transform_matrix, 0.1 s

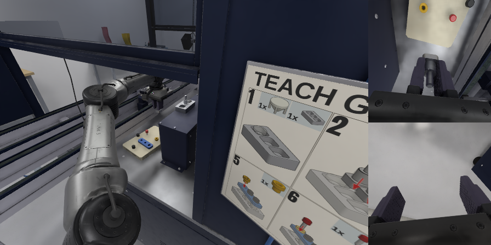R 221 -130 629, 0 0 -100, 0 100 0, 94. L 98 878 975, 0 0 -100, -78 63 0, 18. Base. Head 85 33. Camera 168 89 1376, 7 84 -54, 100 -9 0
right matrix: -1.000 0.000 0.000 0.221 0.000 1.000 0.000 -0.130 0.000 0.000 -1.000 0.629; gripper: 0.094
left matrix: -0.625 -0.780 -0.001 0.098 -0.780 0.625 0.003 0.878 -0.002 0.003 -1.000 0.975; gripper: 0.018
base: 0.000 0.000 0.000
head: 1.483 0.575

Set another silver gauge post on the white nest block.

left matrix: -0.622 -0.783 0.001 0.112 -0.783 0.622 -0.002 0.866 0.001 -0.002 -1.000 1.001; gripper: 0.000
